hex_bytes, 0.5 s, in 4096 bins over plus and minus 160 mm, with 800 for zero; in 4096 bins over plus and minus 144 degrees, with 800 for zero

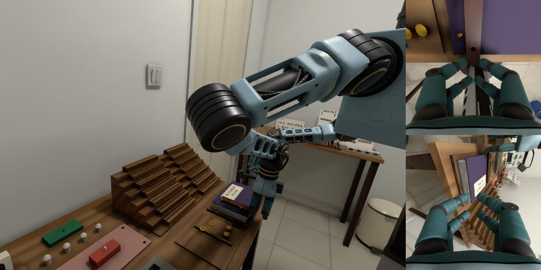R 256 364 785, -56 47 -68, -30 -88 -36, 12, tips 18 -14 131, 19 14 131, -19 14 131, -19 -14 131. L 222 405 537, 0 100 1, 53 0 85, 18, tips 18 17 131, 19 -17 131, -19 -9 128, -19 9 129. Base. Camera 454, 2 28 96, 100 -8 0

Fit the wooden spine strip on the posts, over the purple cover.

800800800800800800E3880080080080080080080080080080080080071E7F6808800800800F878007F180080081D80280080F7F58007E77F5800800800
